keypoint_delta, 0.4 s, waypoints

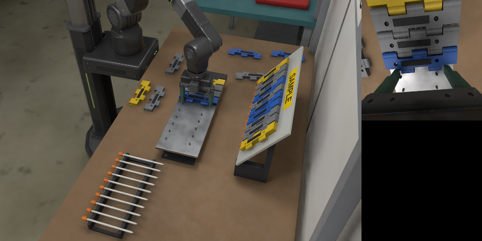R 49 929 1043, 1 100 0, 95 -1 -31, 97. Base. Camera 1009, -1 70 71, 100 1 0

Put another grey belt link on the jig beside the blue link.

R491466546507501517493501484 B500500500
